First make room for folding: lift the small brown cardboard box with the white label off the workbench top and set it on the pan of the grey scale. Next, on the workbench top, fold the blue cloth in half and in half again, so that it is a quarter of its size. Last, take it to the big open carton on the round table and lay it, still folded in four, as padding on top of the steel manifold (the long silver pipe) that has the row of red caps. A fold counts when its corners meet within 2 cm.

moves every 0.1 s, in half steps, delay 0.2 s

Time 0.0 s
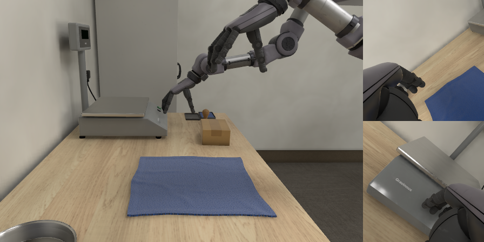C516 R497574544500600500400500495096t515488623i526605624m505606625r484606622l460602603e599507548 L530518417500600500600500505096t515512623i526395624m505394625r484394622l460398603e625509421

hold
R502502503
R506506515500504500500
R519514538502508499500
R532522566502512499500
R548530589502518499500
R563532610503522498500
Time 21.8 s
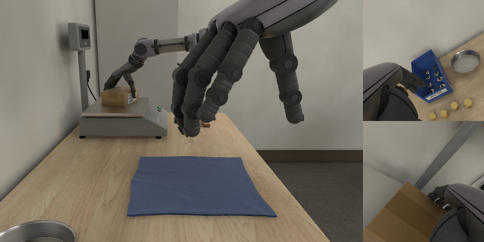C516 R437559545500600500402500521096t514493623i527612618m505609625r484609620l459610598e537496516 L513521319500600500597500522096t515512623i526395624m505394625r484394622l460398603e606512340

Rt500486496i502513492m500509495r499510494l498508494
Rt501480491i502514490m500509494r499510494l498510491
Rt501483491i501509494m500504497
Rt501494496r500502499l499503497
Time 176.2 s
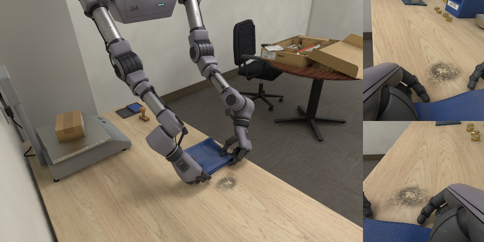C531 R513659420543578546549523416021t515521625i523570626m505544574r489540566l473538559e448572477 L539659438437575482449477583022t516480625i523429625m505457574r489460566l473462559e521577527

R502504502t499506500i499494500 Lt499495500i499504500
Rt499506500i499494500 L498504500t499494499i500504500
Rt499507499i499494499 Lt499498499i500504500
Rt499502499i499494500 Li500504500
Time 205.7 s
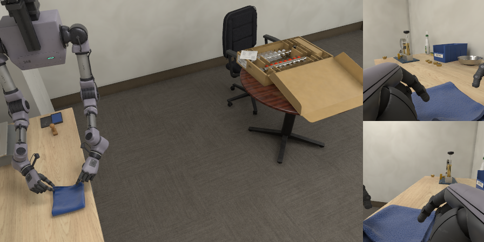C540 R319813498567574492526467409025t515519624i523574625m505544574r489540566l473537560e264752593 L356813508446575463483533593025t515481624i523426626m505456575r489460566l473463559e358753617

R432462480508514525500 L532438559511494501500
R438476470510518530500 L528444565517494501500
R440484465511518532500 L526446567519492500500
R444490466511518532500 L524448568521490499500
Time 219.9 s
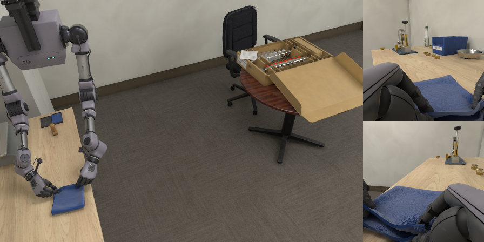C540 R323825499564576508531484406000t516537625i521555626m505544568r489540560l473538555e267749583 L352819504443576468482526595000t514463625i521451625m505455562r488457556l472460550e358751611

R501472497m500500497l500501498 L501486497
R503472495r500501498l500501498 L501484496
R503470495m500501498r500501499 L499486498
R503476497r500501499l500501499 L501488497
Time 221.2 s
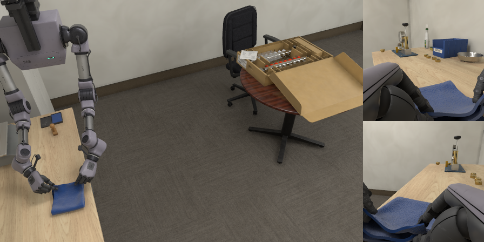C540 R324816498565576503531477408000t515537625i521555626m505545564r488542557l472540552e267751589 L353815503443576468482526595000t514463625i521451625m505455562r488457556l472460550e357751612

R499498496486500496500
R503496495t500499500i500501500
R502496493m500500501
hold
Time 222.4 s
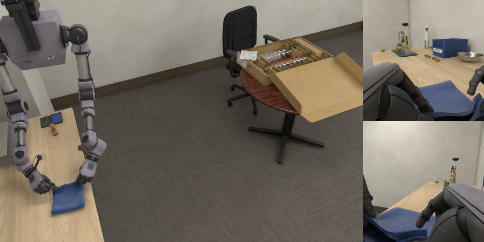C540 R324816497569572492529462412010t515529625i522564625m505544574r489540566l473537559e264751589 L352815503443576468482526595000t514463625i521451625m505455562r488457556l472460550e357751612

R501506491538500513500
R502504493535500512500
R501502496523500507500
hold
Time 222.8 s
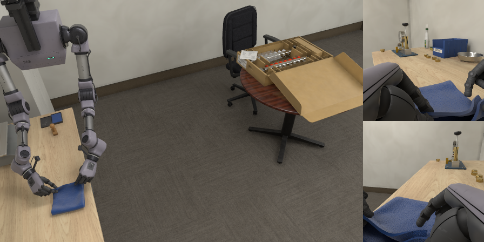C540 R324817495563577511531487406012t515527625i522566625m505544574r489540566l473537559e269748584 L352815503443576468482526595000t514463625i521451625m505455562r488457556l472460550e357751612

R498502501501500502500
hold
hold
hold
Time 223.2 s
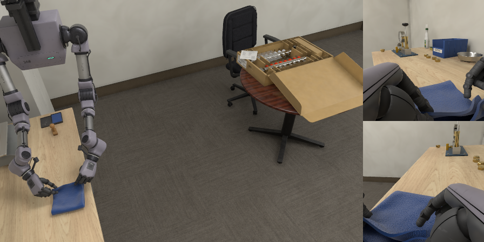C540 R324817495561577519531498405012t515527625i522566625m505544574r489540566l473537559e270747580 L352815503443576468482526595000t514463625i521451625m505455562r488457556l472460550e357751612

R501500502t500502500i500499500
R499500504t500506500i500496500
R498500507i500495500
R498500507t500505500i500495500
R499500504t500505500i500495500
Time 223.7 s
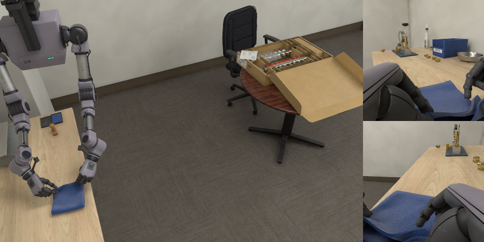C540 R324817496561577518531498405010t515529625i522564626m505544574r489540566l473537559e271747581 L352815503443576468482526595000t514463625i521451625m505455562r488457556l472460550e357751612

R499500504t500505500i500495500
R499500504t500505500i500495500
R499500504t500505500i499495500
Rt500506500i499494500
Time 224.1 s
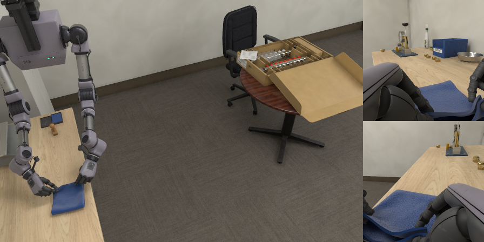C540 R324817497561577518531498405000t515536625i521558626m505544574r489540566l473537559e270748582 L352815503443576468482526595000t514463625i521451625m505455562r488457556l472460550e357751612

Rt500507499i499493499
Rt500509499i499492498
Rt501506498i500494498
Rt501510497i499490497m500500499r500500499
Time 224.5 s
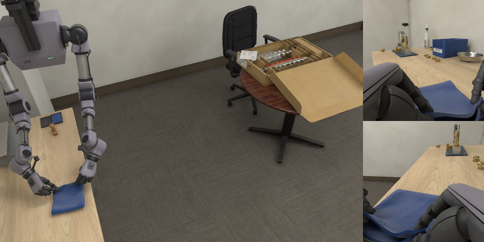C540 R324817497561577518531498405000t514538626i521555627m505544574r489540566l473537559e270748583 L352815503443576468482526595000t514463625i521451625m505455562r488457556l472460550e357751612

Rt502515495i499484494m500500497r500500497l500500498
R499496498497500499500t502517494i498482493 L499496498
R500476494486500496500m500500497r500500497l500500497 L503476489
R500456487474500492500m500500497r500500497 L505454477
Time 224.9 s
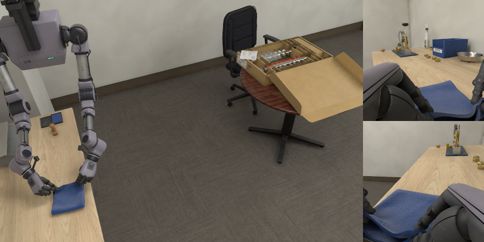C540 R324817497561577518531498405000t514538626i521554627m505544573r489540565l473537559e270748583 L352815503443576468482526595000t514463625i521451625m505455562r488457556l472460550e357751612

R504442482467500490500m500500497l500500498 L508444468495500497500
R508438472467500490500m500500497r500500497l500500498 L510446465491500497500
R511436463472500490500m500500497r500501497l500500498 L510448461488500496500
R511442456477500493500m500500497l500501498 L512452458486500496500
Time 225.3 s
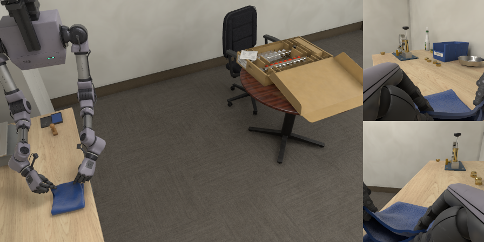C540 R324810494564576507531482407000t514539625i521553626m505544569r489540561l473537556e269750588 L353807499444576468482527595000t514463625i521451625m505455562r488457556l472460550e356751611

R512444448479500492500m500500497r500501498l500501498 L512454452484500495500
R515452444481500494500m500500497r500501498l500501498 L513462451484500495500
R519460441484500495500l500501498 L514468447484500497500
R519464437485500494500m500501498r500501499 L515472444484500497500
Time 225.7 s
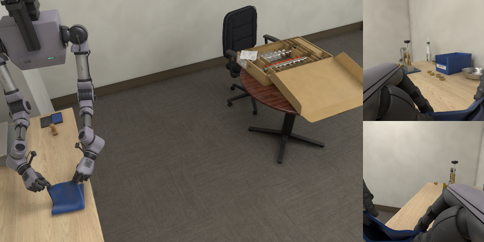C540 R327797485568573493530464412000t514539625i521553626m505544566r488541558l473538553e269749585 L356797491446574460483537592000t514463625i521451625m505455562r488457556l472460550e357749607

R520472432488500496500r500501499l500501499 L519478441486500496500
R519480431491500497500l500501499 L516484440491500497500
R520490432493500498500 L517490442
R518498439 L516496446498500501500
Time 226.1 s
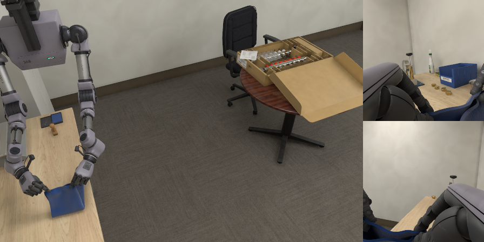C540 R331790472571569486528454416000t514540625i521553626m505545563r488542556l472539551e270744573 L359792479448571453484547587000t514463625i521451625m505455562r488457556l472460550e362745597

R512500454 L512502460
R505498475
L501502497
hold
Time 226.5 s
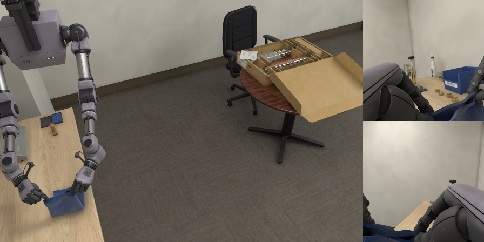C540 R334788460571568483527451417000t513540625i521553627m505545563r488543556l472540551e271730555 L362790468448570451485549586000t514463625i521451625m505455562r488457556l472460550e368735584

hold
hold
hold
hold
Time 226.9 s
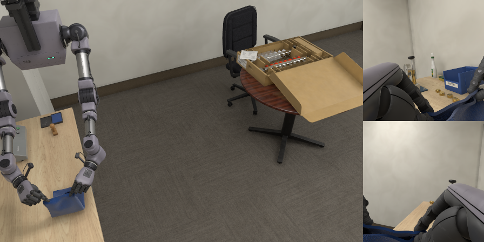C540 R334789459571568483528451417000t513540625i521553627m505545563r488543556l472540550e271729553 L362790468448570451485549586000t514463625i521451625m505455562r488457556l472460550e368734583

hold
hold
hold
hold
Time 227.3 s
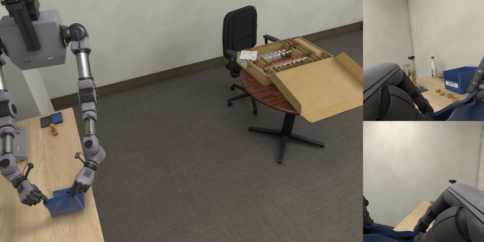C540 R334789459571568483528451417000t513540625i521553627m505545563r488543556l472540550e271729553 L362790468448570451485549586000t514463625i521451625m505455562r488457556l472460550e368734583

hold
hold
hold
hold
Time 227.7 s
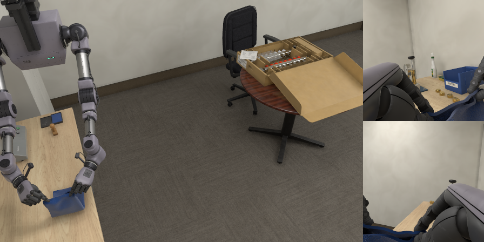C540 R334789459571568483528451417000t513540625i521553627m505545563r488543556l472540550e271729553 L362790468448570451485549586000t514463625i521451625m505455562r488457556l472460550e368734583

R495504525 L492504521
R489506550 L487508542
R483514571 L482516561
R481512563500502500500 L485514556499500498500
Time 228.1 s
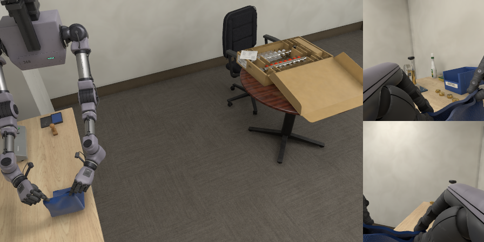C540 R334789461571568484528451417000t513540625i521553627m505545563r488543556l472540550e271731556 L361790470448570451485549586000t514463625i521451625m505455562r488457556l472460550e367736585

R483514558 L485512549
R484522560 L486520553
R484530560 L485526551
R484532554 L486528547
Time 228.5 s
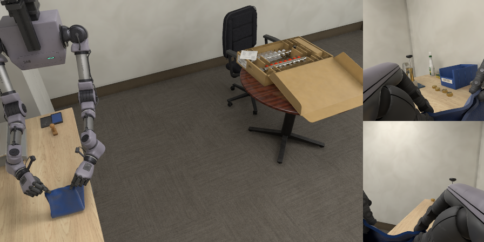C540 R330792475571569483527451417000t513540625i521553627m505545563r488543556l472540550e269744575 L358794481449571451485549586000t514463625i521451625m505455562r488457556l472460550e362745598

R485538551 L487532544
R485542549 L489538544
R485546545 L490542539501500502500
R486550540 L491544537
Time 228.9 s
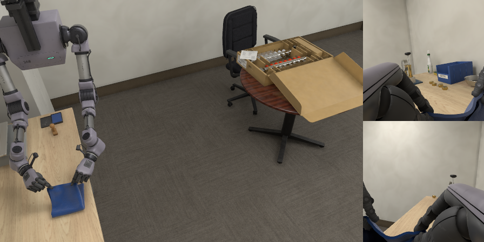C540 R327799486571569483527451417000t513540625i521553627m505545563r488543556l472540550e267750586 L355800491449571451485549586000t514463625i521451625m505455562r488457556l472460550e359750608

R488554535503500501500 L492546532503500501500
R492554532 L493548530
R493558530504500501500 L494550525504500501500
R492558526504500501500 L496550520504500501500
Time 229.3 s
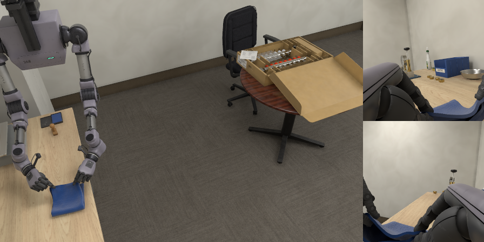C540 R324809494571569484527452417000t513540625i521553626m505545563r488543556l472540550e264752590 L353809498448571452484548587000t514463625i521451625m505455562r488457556l472460550e359751613

R494546515 L497538511
R497530505 L501522504
R499514503 L501512502
R499506503
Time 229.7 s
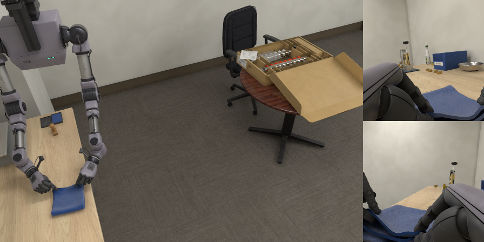C540 R323819498570569485527454416000t513540625i521553626m505545563r488543556l472540550e261751588 L353818502448572453484546587000t514463625i521451625m505455562r488457556l472460550e361751612

R500500500501498502500
hold
hold
hold
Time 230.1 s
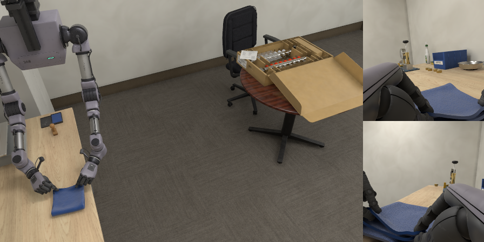C540 R323821499570570486528454416000t513540625i521553626m505545563r488543556l472540550e261751587 L353819502448572453484546587000t514463625i521451625m505455562r488457556l472460550e362751611

hold
R498500501t503512496i499488495m500500501r500500501l500500501 L498498501t502486496i499509496m500500501r500501501l500500501
R499498503t502498499i500502499m500499505r500499505l500499504 L499496503t502500498i501495500m500501505r500502504l500501504
R499496503t502484500i502519501m500500506r500500507 L499496503t501513499i502480501m500501509r500502508
R499496504t502480499i502519499m500498508r500498509l501497506 L499496503t501518499i502476500m500499508r500500507l501503506
R499496503t501481499i502518498m500500507l500498506 L499496503t501517500i502478500m500500506r500501506l500502506
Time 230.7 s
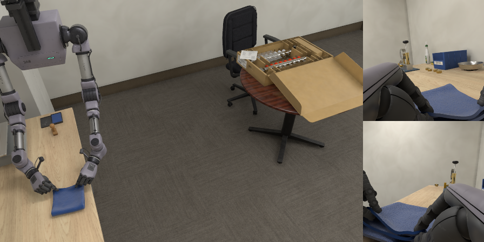C540 R323820499570570486528454416000t513539625i521554626m505544564r488542557l472540552e261751587 L352818502448572453484546587000t514463625i521450626m505455564r488458557l472460552e362751612

R499496504t500491499i501507498m500500505 L499496504t500509500i501490500m500501504
R499496503i500502500 L499496504t500503500i500498500
R499496503 L499496503
R499496503 L499496503t500499500
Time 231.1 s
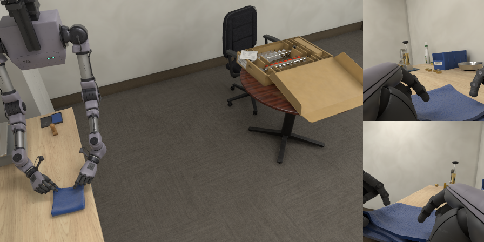C540 R323820500570570486528454416025t515519624i523574625m505544573r489540566l473537559e261752589 L352818503448572453484546588025t515481624i523425626m505456573r489460565l473463559e361752613

R499496504 L498492507
R498492507 L497474530504500501500
R495490510 L500452557509498501500
R494492515503500501500 L508436569517494501500
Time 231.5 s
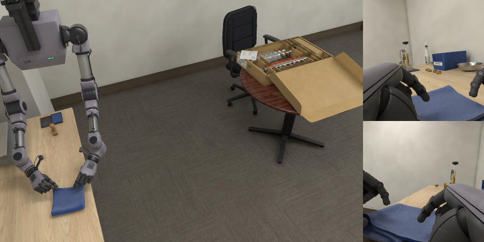C540 R322819500570570486528454416025t515519624i523574626m505544574r489540566l473537560e261752591 L352816504448572453484546587024t515481624i523426626m505457574r489460566l473463560e360752615

R497492511506500500500 L521428565523490501500
R501492502513500502500 L530428560526488502500
R501492497521500506500 L533434563526488502500
R501494497523502507500 L536444570526490502500
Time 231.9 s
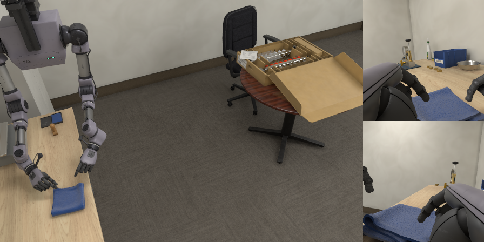C540 R322817503570570487529456415025t515519624i523574626m505544574r489540566l473537560e261753595 L354805516449576460481536591024t515481624i523426626m505457574r489460566l473463560e351755631

R501494496523502507500 L538452576526490502500
R499498496515502506500 L538460578524492503500
R499498498 L539462580524492503500
R501500502503500501500 L540464582524492503500
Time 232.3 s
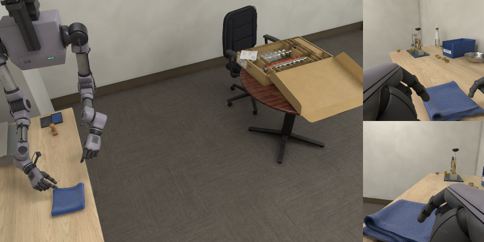C540 R322816503567574498530471409025t515519624i523574626m505544574r489540566l473537560e265753596 L361793531451582470473519594024t515481624i523426626m505457574r489460566l473463560e348755643

L540464584524492503500
L539464580521494501500
L538466576521494501500
L524480547515496501500
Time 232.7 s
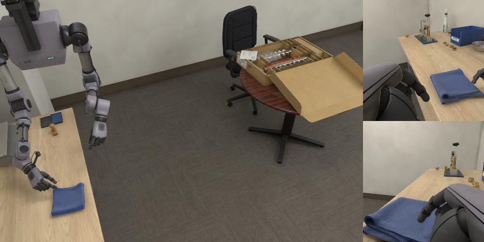C540 R321816502566575500530474408025t515519624i523574626m505544574r489540566l473537560e265753595 L369785547452585480467503594024t515481624i523426626m505457574r489460566l473463560e355754655

L508492518
hold
hold
hold
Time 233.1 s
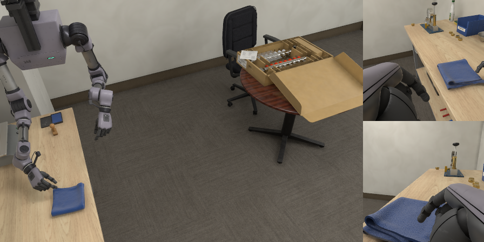C540 R322816502566575500530474408025t515519624i523574626m505544574r489540566l473537560e265753595 L375781558452587487463494593024t515481624i523426626m505457574r489460566l473463560e364752663

hold
Rt500503500i500497500 L488516470494504500500
R500502500497500499500t500505500i500495500 L476532440486508502500
R497510503489498497500 L468540422484508503500
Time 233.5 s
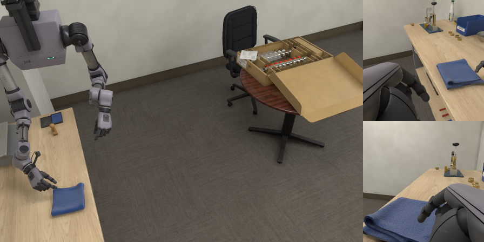C540 R321816502566575500530474408025t515519624i523574626m505544574r489540566l473537560e265753595 L374781558452587487464493593024t515481624i523426626m505457574r489460566l473463560e364752663

R495520510481498494500t500501500i500498500 L469542424484508501500
R495526510479498492500t500505500i499494499m500500499r500500499l500500499 L467542425484508501500
R494526502481500494500t500501500i500499500m500500501r500499500l500501500 L467542427484508501500
R498520494486500496500t500502500i500497500m500499500r500499500 L469540424484508501500
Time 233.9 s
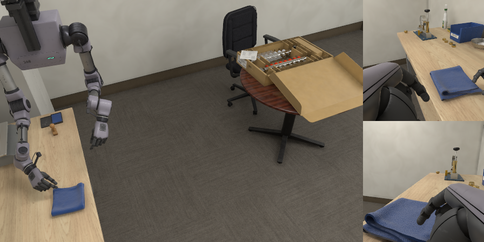C540 R321818503568574496530467410018t515523624i522569626m505544574r489540566l473537560e263753595 L369788544449584482469502595024t515481624i523426626m505457574r489460566l473463560e356755652

R502518493493500498500t499499500i500502500m500500501r500500501l500500501 L469542424484510501500
R504510488t500499500i500502500 L469542424482510502500
R507504483 L471540425484508501500
R505502484 L471544425484508501500
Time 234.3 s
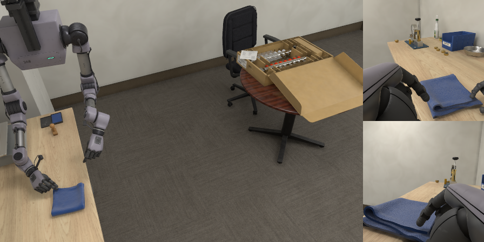C540 R321822503570571488529458414015t515525624i522566625m505543574r489540566l473538560e260752591 L362797529447581476476513596024t515481624i523426626m505457574r489460566l473463560e353755639

R505500484504500501500 L471548430484506501500
R506496485514500504500 L478562440488504502500
R508490485523500507500 L486568456494502500500
R506492485530500509500 L497560472
